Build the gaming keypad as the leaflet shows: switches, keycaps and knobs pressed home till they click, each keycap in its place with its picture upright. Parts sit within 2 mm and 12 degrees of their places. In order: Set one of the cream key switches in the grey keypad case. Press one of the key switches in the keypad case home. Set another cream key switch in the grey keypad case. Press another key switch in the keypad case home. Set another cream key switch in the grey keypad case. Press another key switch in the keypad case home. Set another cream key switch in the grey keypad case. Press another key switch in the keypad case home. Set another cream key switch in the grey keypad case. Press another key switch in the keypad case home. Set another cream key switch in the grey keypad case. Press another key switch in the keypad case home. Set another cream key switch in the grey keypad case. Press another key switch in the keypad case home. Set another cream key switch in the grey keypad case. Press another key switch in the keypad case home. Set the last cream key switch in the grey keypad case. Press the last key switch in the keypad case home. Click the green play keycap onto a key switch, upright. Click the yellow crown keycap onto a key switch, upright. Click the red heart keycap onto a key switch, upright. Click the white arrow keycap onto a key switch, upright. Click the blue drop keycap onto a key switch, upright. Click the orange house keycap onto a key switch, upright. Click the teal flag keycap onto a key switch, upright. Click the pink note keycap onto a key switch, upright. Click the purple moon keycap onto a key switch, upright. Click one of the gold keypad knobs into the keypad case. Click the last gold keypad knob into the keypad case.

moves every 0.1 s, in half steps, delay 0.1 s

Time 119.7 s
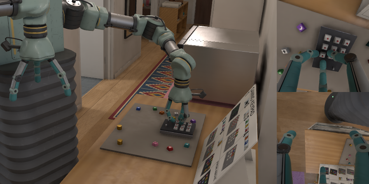C523 R432592477500600500565500576142t500418647i571541647m429541647e382536428 L544660571500600500548500412025t500521646i518489646m483490646e514579631

L496488501
hold
Li500501500
hold
Lt500496500i497502500m503502500
L498500499t500495500i496502500m504502500
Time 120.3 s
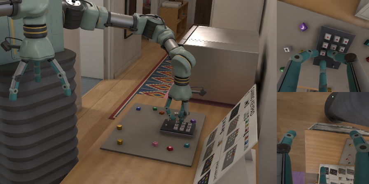C523 R432592477500600500565500576142t500418647i571541647m429541647e382536428 L544658571500600500548500412026t500521646i518489646m482490646e514578632

L498502499t500495500i496502500
L498502500t500495500i496502500m504502500
L496502501t500495500i496502500m504502500
L496506501t500495500i496502500m504502500
